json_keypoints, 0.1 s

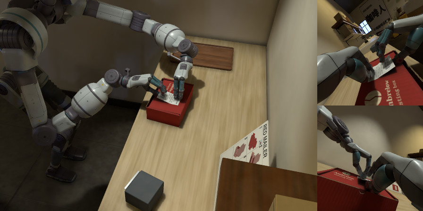R 713 -72 908, 81 -2 -59, 58 -20 79, 17, tips 22 39 153, 30 76 155, 6 76 154. L 798 -63 899, 3 -43 -90, -6 90 -43, 0, tips 22 -56 151, 30 -66 155, 6 -62 153. Base. Camera 969 -1324 1979, -15 72 -67, 97 23 2
{"right": {"points": [616.2, -70.5, 978.5, 702.5, -68.8, 893.2, 723.7, -76.1, 922.4], "thumb": [22.0, 38.8, 153.0], "index": [29.6, 76.1, 154.9], "middle": [6.3, 75.9, 153.8]}, "left": {"points": [794.9, -11.2, 1007.2, 797.7, -53.7, 894.6, 798.9, -71.7, 903.2], "thumb": [21.5, -56.3, 150.7], "index": [30.4, -66.3, 155.2], "middle": [6.2, -62.1, 153.3]}, "base": [0.0, 0.0, 0.000]}

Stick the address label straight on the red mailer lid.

{"right": {"points": [599.8, -69.2, 980.1, 684.8, -66.1, 893.2, 707.6, -73.8, 924.1], "thumb": [22.2, 35.8, 153.6], "index": [29.6, 75.9, 154.9], "middle": [6.3, 76.2, 153.9]}, "left": {"points": [796.2, -13.0, 994.2, 799.1, -54.9, 881.3, 800.3, -72.9, 889.8], "thumb": [24.0, -73.1, 143.6], "index": [28.9, -47.9, 147.4], "middle": [6.9, -55.9, 150.8]}}
